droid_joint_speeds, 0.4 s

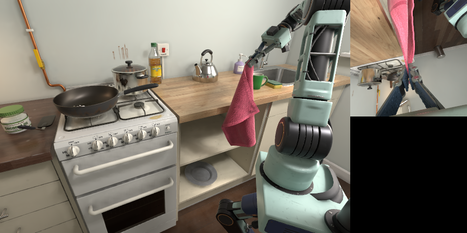R joints 89 21 -2 76 38 115 49, 181 -372 1134, 56 50 -66, -70 71 -5, 2. Torso joints 230. Camera 221 499 1287, 31 -83 -47, -94 -35 0

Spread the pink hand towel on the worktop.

[0.00, 0.00, 0.00, 0.00, 0.00, 0.00, 0.02, 1.00, 0.000]
